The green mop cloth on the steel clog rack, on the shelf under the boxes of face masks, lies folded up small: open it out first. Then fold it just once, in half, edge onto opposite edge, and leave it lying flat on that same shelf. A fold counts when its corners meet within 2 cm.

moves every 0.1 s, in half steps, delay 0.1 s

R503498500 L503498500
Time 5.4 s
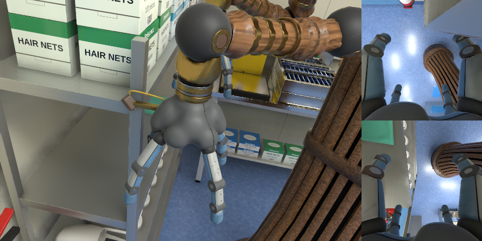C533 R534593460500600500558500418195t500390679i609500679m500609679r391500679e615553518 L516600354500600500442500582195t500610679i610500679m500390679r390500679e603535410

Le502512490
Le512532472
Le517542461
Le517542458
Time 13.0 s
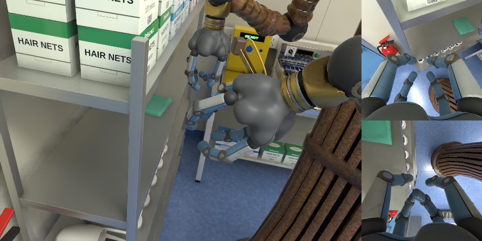C533 R534601460500600500558500418006t500456679i527500679m500481639r473500679e615560518 L526582366442570541500450586045t500533679i533500679m500468679r468500679e657583353

R504550501m500492485e503540502 L504550501e503542495
R504546501m500494486e502540501 L504546498e502542497
R503540500m500497489e500540500 L503542500e500540500
R503536500m500499492e498540499 L503536500e496538502
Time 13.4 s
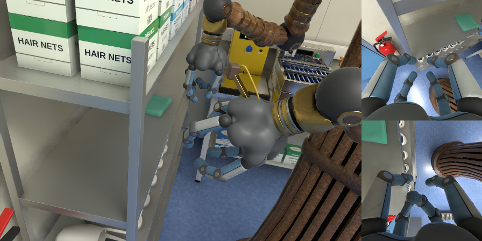C533 R534612460500600500558500418000t500455679i527500679m500473622r473500679e616569518 L526592366442570541500450586045t500533679i533500679m500468679r468500679e658592352

R503536500m500500493e500540500 L504536501e496538502
R503536500m500501494e500540500 L504536498e496540502
R504538498m500501495e500540500 L504540501e499540502
R504536498e498540499 L504538498e496540502
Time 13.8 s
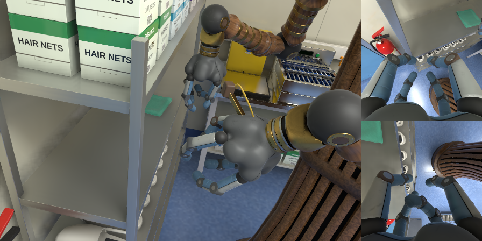C533 R534620459500600500558500418000t500455679i527500679m500474614r473500679e616578518 L526601366442570541500450586045t500532679i533500679m500468679r468500679e658601352

R504538501m500500499e500540500 L504538501e496540502
R503540500e500540500 L504540498e497540500
R503540500e500540500 L503540500e499540502
R503536500e498540499 L503536500e495540504
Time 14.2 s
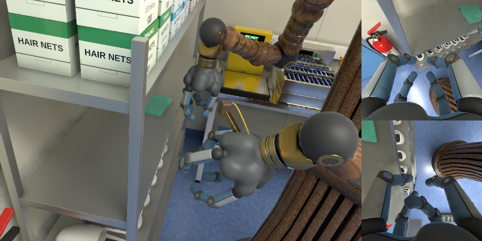C533 R535628459500600500558500418000t500455679i527500679m500474613r473500679e616585518 L526609366442570541500450586045t500532679i533500679m500468679r468500679e658608352

R503538500e500542500 L503538500e496540502
R503538500e498542499 L503538500e496540502
R503538500e500542500 L503538500e496540502
R503538500e500540500 L504538501e499540502
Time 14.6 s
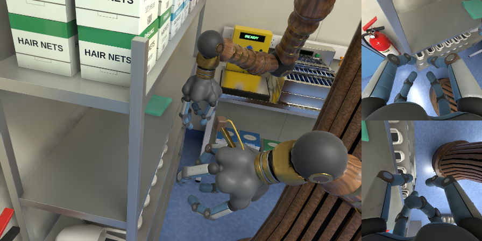C533 R535637460500600500558500418000t500455679i527500679m500474613r473500679e616594518 L526618366442570541500450586045t500533679i533500679m500468679r468500679e657617352

R503540500e500540500 L504540498e500540500
R503538500e500540500 L504538501e497540500
R503532500e498542499 L503534500e494540505
R503522500e495542497 L503524500e489538509
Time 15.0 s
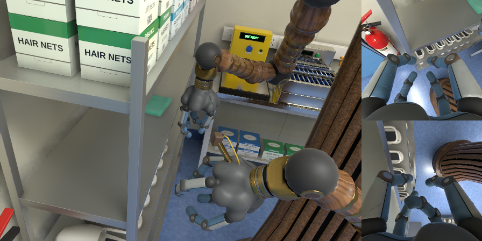C533 R535647460500600500558500418000t500455679i527500679m500474613r473500679e615605518 L526628366442570541500450586045t500532679i533500679m500468679r468500679e657628352

R503512500e497526498 L503512500e490522508
hold
hold
hold
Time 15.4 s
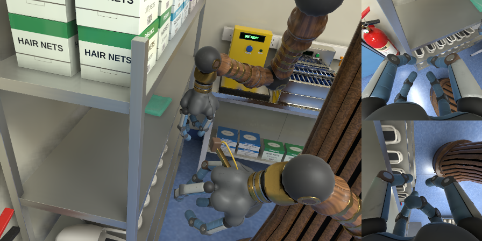C533 R535648460500600500558500418000t500455679i527500679m500474613r473500679e615609518 L526629366442570541500450586045t500532679i533500679m500468679r468500679e656631353

hold
R493498503502498504500e492494511
R482496505503496509500e482484526
R466492510507492515500e467466550
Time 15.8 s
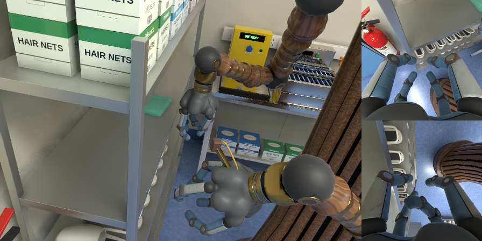C533 R532648460497600501559503419000t500455679i527500679m500474613r473500679e613607521 L526629366442570541500450586045t500532679i533500679m500468679r468500679e656631353

R451490517510490521500e456448567
R445490523509488526500e468452556
R444488527511488527500e488464538
R448488529511486527500e508478520
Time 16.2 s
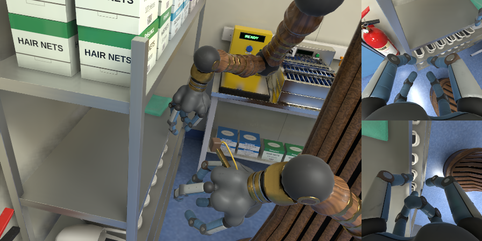C533 R519646465480598508564519425000t500455679i527500679m500474613r473500679e605598532 L526629366442570541500450586045t500532679i533500679m500468679r468500679e656631353

R449490531511486527500e520484514
R453492533512484525500e513478519
R455492537514482522500e507472525
R460494543516480519500e523486509
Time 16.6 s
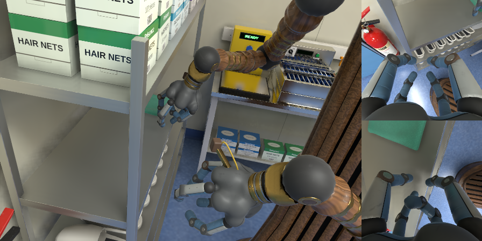C533 R507644473462592513568537436000t500455679i527500679m500474613r473500679e607593536 L526629366442570541500450586045t500532679i533500679m500468679r468500679e656631353

R462494547517480517500e535492502
R465494551517480517500e546496498
R467494558517478517500e555500492
R464496562517480517500e552496495
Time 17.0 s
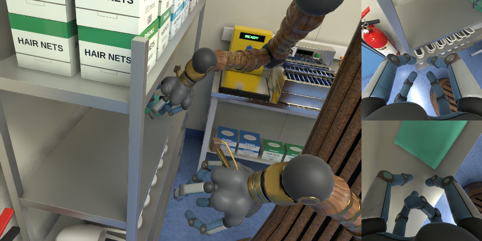C533 R498643484450585517572552454000t500455679i527500679m500474613r473500679e615592535 L526630366442570541500450586045t500532679i533500679m500468679r468500679e657631353

R462500569517482517500e549494493
R459510579517482517500e551504482
R458516585516484516500e546506483
R463518584514488515500e528492498
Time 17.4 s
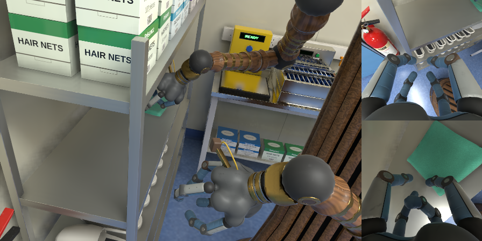C533 R487645501438576520570565471000t500455679i527500679m500474613r473500679e624592533 L526630366442570541500450586045t500532679i533500679m500468679r467500679e656631353

R470520574512490511500e523496494
R481516552507494507500e522516479
R490508532504496505500e517514483
R499502516502498504500e510506492
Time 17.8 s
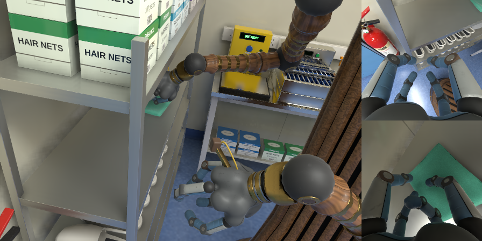C533 R482648513433572520568570479000t500455679i527500679m500474613r473500679e627593532 L526630366442570541500450586045t500532679i533500679m500468679r468500679e656631353

Re505502496
hold
hold
R503504500
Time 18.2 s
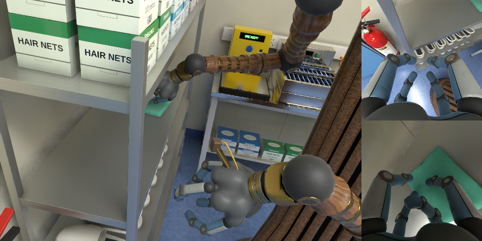C533 R482648513433571520568571479000t500455679i527500679m500474613r473500679e628593531 L526629366442570541500450586045t500532679i533500679m500468679r467500679e656631353

R503510500
R503514500
R503514500
R503510500
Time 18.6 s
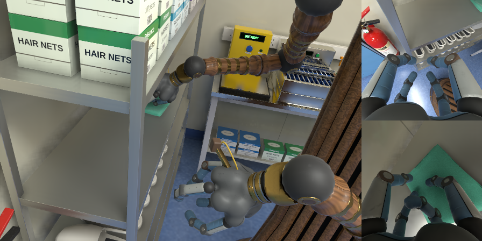C533 R482651513432571521568571479000t500455679i527500679m500474613r473500679e628594530 L526629366442570541500450586045t500532679i533500679m500468679r468500679e656631353

R504506498
hold
R503500500
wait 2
R503502500
R503504500
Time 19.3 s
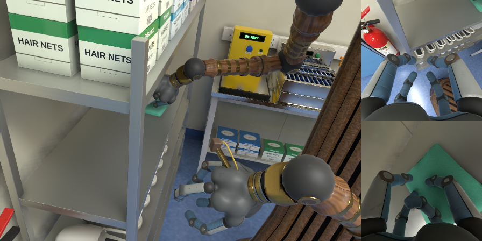C533 R482652513432571521568571479000t500455679i527499678m500474613r473499678e629594530 L526629366442570541500450586045t500532679i533500679m500468679r468500679e656631353

hold
hold
hold
R500504493
R499504487
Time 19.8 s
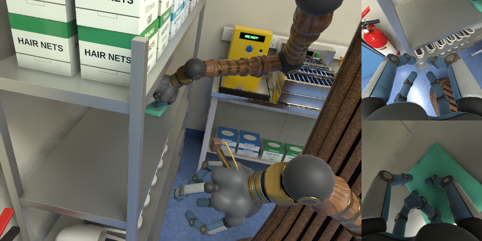C533 R482652513432571521567571479000t500455679i527498678m500474613r474498678e628595530 L526629366442570541500450586045t500532679i533500679m500468679r467500679e656631353

R498502479r499502501
R498502472
R498502474
R498502482
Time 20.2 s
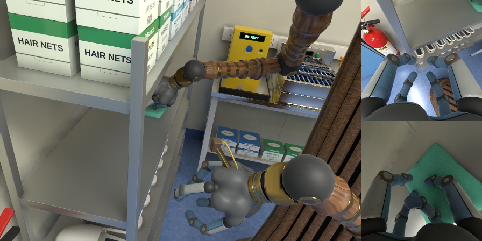C533 R481652508432571521567571479000t500455679i527497678m500474613r475498678e627597528 L526629366442570541500450586045t500532679i533500679m500468679r467500679e656631353

hold
hold
hold
R501502491
R501502484500498500500
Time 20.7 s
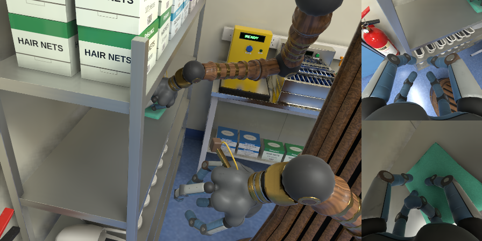C533 R481652507432571521567571479000t500455679i527497678m500474613r475498678e626598527 L526629366442570541500450586045t500532679i533500679m500468679r467500679e656631353

R499502470500496500500
R498502457500494500500
R496502446500492500500
R496502439498490499500
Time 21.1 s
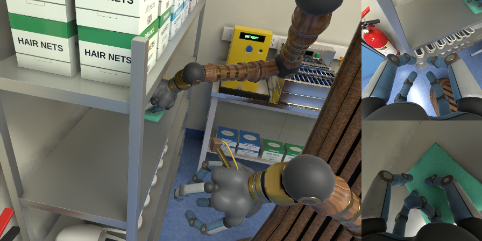C533 R480652500431570519568571482000t500455679i527497678m500474613r475498678e624600526 L526629366442570541500450586045t500532679i533500679m500468679r468500679e656631353

R494502435500490497500e478516490
R494502435501490498500e476520486
R494502435500488500500e476516488 L503500500
R495502433500488500500
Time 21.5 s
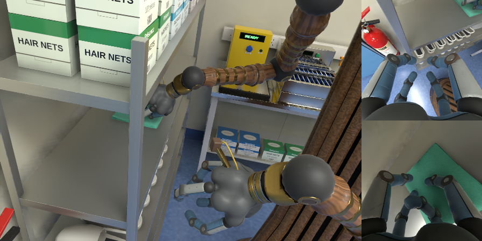C533 R478653486430570513569571487000t500455679i527497678m500474613r475497678e619603524 L526630366442570541500450586045t500532679i533500679m500468679r467500679e656631353

R496502436500490500500
R496502436498490499500
R494502435498490499500
R494502435500490500500
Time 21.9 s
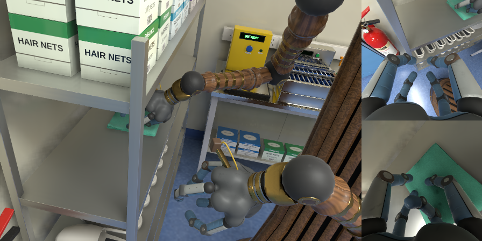C533 R476652472429570508570571492000t500455679i527497678m500474613r475498678e613606521 L526630366442570541500450586045t500532679i533500679m500468679r468500679e657631353

R494502435500490500500
R495502433498488499500
R496502436498488499500
R496502436500490500500
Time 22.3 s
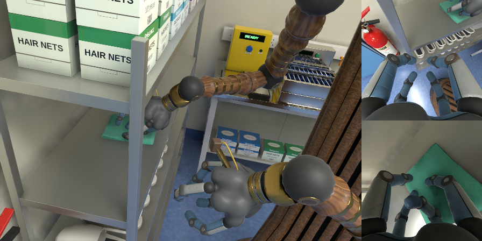C533 R475652459429570503570571497000t500455679i527497678m500474613r475498678e608609519 L526630366442570541500450586045t500532679i533500679m500468679r467500679e657631353

R496502436500490500500e473522472
R495502433500490500500
R495502433500490500500
R494502435498488499500
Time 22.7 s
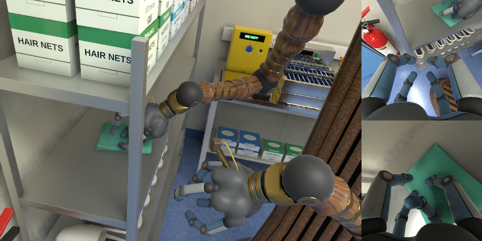C533 R473652443429570497570571503000t500455679i527497678m500474613r475498678e601614511 L526630366442570541500450586045t500532679i533500679m500468679r468500679e657631353

R496502436498488499500
R496502436500490500500
R497502442500492500500
R496502446500492500500
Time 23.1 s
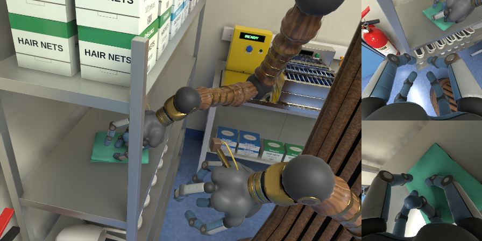C533 R472652431429570492570571508000t500455679i527497678m500474613r475498678e596617507 L526630366442570541500450586045t500532679i533500679m500468679r467500679e657631353

R498502457500492500500
R498502467500494500500
R499502477500496500500
R500502486
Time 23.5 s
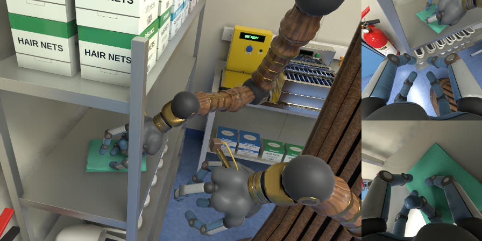C533 R470652421430570489569571512000t500455679i527497678m500474613r475498678e593620502 L526630366442570541500450586045t500532679i533500679m500468679r468500679e657631353

R502502494498498499500
hold
hold
R501494498
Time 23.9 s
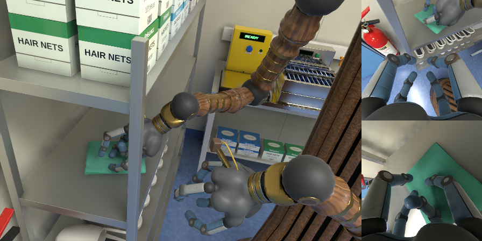C533 R470652419430570487569571512000t500455679i527497678m500474613r475498678e592620501 L526630366442570541500450586045t500532679i533500679m500468679r467500679e657631353

R500486500
R497484505
R490486510
R474490523500502500500
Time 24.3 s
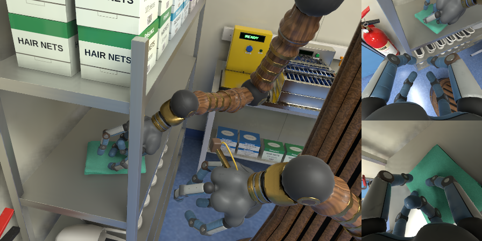C533 R469651420430571487570571512000t500455679i527500678m500474613r473500679e592620501 L526630366442570541500450586045t500532679i533500679m500468679r468500679e657631353

R459496535
R453498540500504500500e489506485
R453498540
R461498531
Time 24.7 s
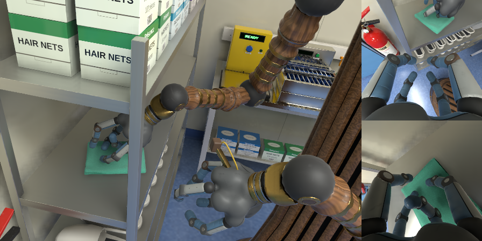C533 R459650428431571489570570510000t500455679i527500678m500474613r473500679e588621498 L526630366442570541500450586045t500532679i533500679m500468679r468500679e657631353

R471500524
R482504519
R489504512
R495504507
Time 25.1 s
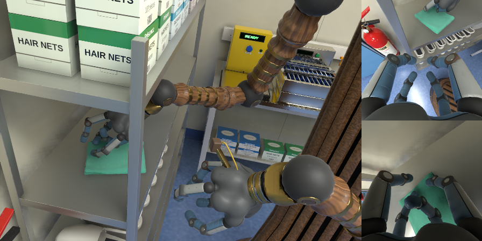C533 R453651433431571489570570511000t500455679i527500678m500474613r473500679e587621498 L526630366442570541500450586045t500532679i533500679m500468679r468500679e657631353

R500502503
R503500500
R503500500
R503500500
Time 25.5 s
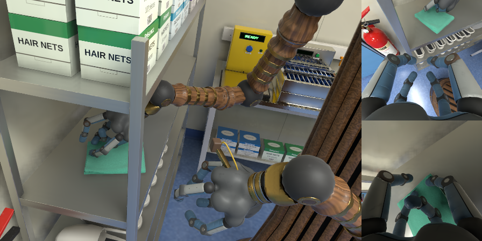C533 R452652433430571489570571510000t500455679i527499678m500474613r473500679e586621499 L526630366442570541500450586045t500532679i533500679m500468679r468500679e657631353

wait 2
Ri492501500r508500500
hold
Ri492501500r508501500
Ri492501499r508501499
